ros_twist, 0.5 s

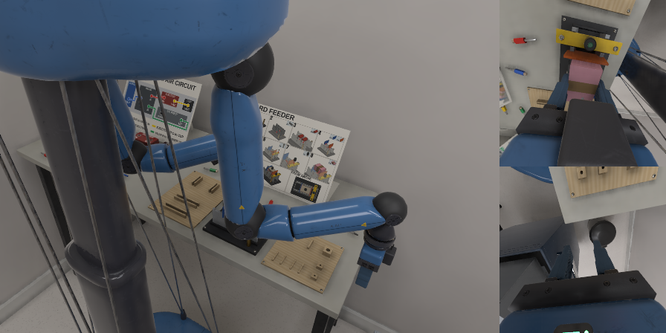R 229 -519 130, 0 0 -100, 100 0 0, 40. L 302 -103 131, 0 0 -100, -100 0 0, 50. Base. Camera -444 -525 855, 73 39 -57, 50 -86 5

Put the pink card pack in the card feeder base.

right_twist: {linear: {x: 0.000, y: 0.000, z: 0.000}, angular: {x: 0.00, y: 0.00, z: 0.00}}
right_gripper: {position: 0.040}
left_twist: {linear: {x: 0.000, y: 0.000, z: -0.026}, angular: {x: 0.00, y: 0.00, z: 0.00}}
left_gripper: {position: 0.040}
cmd_vel: {linear: {x: 0.000, y: 0.000}, angular: {z: 0.000}}
